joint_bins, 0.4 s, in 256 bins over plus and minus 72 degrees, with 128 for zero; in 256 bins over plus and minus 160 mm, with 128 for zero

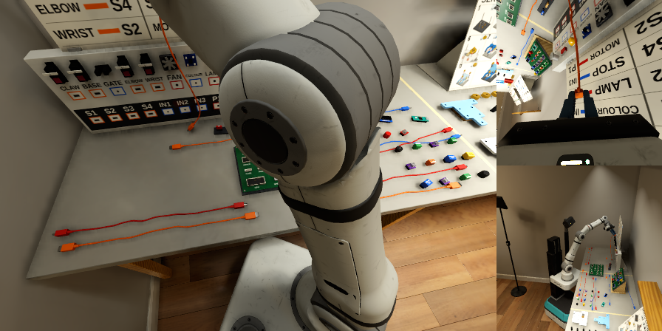R joints -73 23 52 -53 95 75, 392 478 401, 78 -16 -60, 20 98 1, 15. Torso joints 278. Base. Head 21 56. Camera -10 175 498, 52 20 -83, 36 -93 0

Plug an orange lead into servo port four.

125 133 118 126 128 121 1 128 128 128 128 128 128
